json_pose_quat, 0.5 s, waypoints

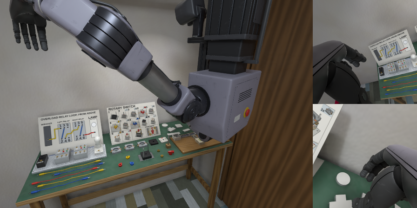R 548 -284 187, 17 0 -99, 87 -48 15, 42, tips 15 19 125, 23 75 125, 5 75 126, -11 40 66, -27 38 60. L 371 564 739, 0 0 -100, -100 0 0, 96, tips 15 12 123, 26 -105 124, 5 -106 125, -16 -106 122, -40 -102 103. Base. Camera -294 642 746, 70 -62 -35, -66 -75 1
{"right": {"position": [0.548, -0.284, 0.187], "rotation": [0.041, 0.856, 0.510, 0.074], "gripper": 0.042, "thumb": [0.015, 0.019, 0.125], "index": [0.023, 0.075, 0.125], "middle": [0.005, 0.075, 0.126], "ring": [-0.011, 0.040, 0.066], "little": [-0.027, 0.038, 0.060]}, "left": {"position": [0.371, 0.564, 0.739], "rotation": [0.000, -0.707, 0.707, 0.000], "gripper": 0.096, "thumb": [0.015, 0.012, 0.123], "index": [0.026, -0.105, 0.124], "middle": [0.005, -0.106, 0.125], "ring": [-0.016, -0.106, 0.122], "little": [-0.040, -0.102, 0.103]}, "base": [0.000, 0.000, 0.000]}

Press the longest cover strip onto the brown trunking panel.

{"right": {"position": [0.505, -0.269, 0.090], "rotation": [0.001, 0.853, 0.523, 0.000], "thumb": [0.015, 0.018, 0.125], "index": [0.023, 0.075, 0.126]}}
